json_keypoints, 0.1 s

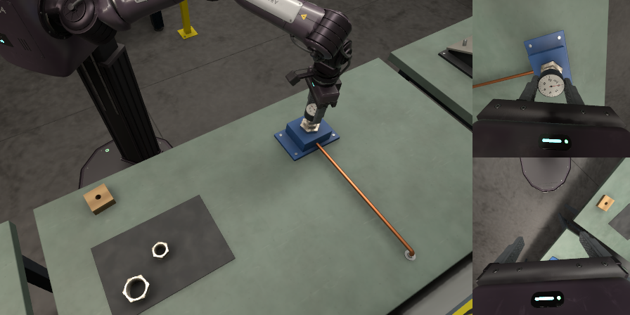R 375 24 1197, 0 0 -100, 0 100 0, 110. L -45 779 967, 0 -1 -100, -86 -51 0, 48. Base. Camera 598 789 1642, -52 -20 -83, -35 94 0
{"right": {"points": [375.3, 24.2, 1316.9, 375.1, -41.0, 1197.0, 375.1, 89.0, 1196.9]}, "left": {"points": [-45.0, 779.7, 1087.3, -74.6, 761.6, 967.5, -15.8, 796.5, 967.2]}, "base": [0.0, 0.0, 0.000]}

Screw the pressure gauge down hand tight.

{"right": {"points": [375.0, 24.3, 1316.9, 374.9, -40.8, 1197.0, 375.0, 89.2, 1196.9]}, "left": {"points": [-45.0, 778.8, 1087.3, -71.2, 765.4, 967.4, -19.4, 792.6, 967.3]}, "base": [0.0, 0.1, 0.000]}
